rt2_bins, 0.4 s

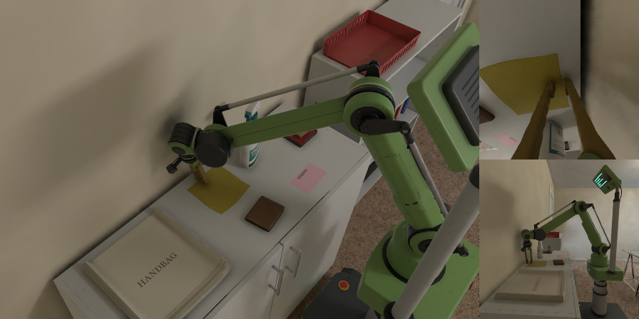R 735 291 19, 1 -28 -96, 100 4 0, 17. Camera -21 1006 1258, 43 -52 -74, -75 -66 4

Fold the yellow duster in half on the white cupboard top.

0 126 128 127 128 128 128 254
